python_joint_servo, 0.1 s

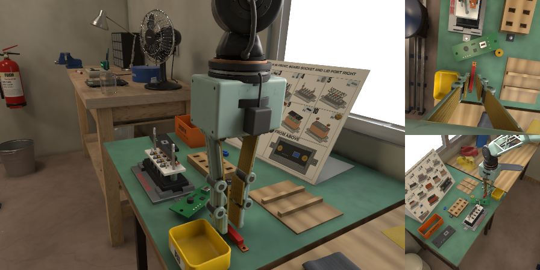R joints 27 57 80 0 44 63, 854 -414 35, -1 0 -100, 100 0 -1, 21. Torso joints 155. Camera 620 -736 325, 46 82 -34, 88 -48 2
arm.servo_j([0.465, 0.988, 1.392, 0.001, 0.767, 1.104])
arm.gripper.move(0.021)
torso.move(0.155)

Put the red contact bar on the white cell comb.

arm.servo_j([0.465, 0.992, 1.397, -0.001, 0.754, 1.106])
